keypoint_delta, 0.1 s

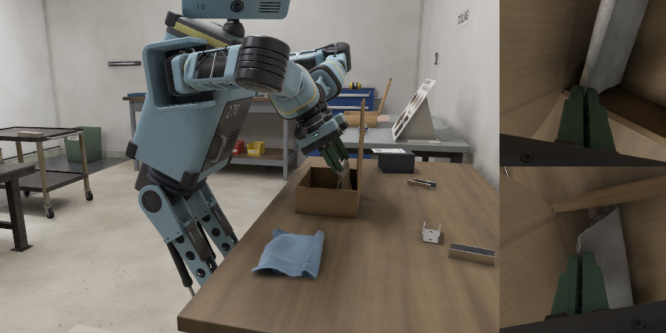R 230 258 1061, 49 86 -16, -81 52 27, 2. L 284 259 1218, 49 86 -16, -81 51 28, 3. Base. Camera 378, 0 23 97, 100 1 0

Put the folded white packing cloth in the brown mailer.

R493518502480513508470512511 L490518502473512510483513506 B500500500
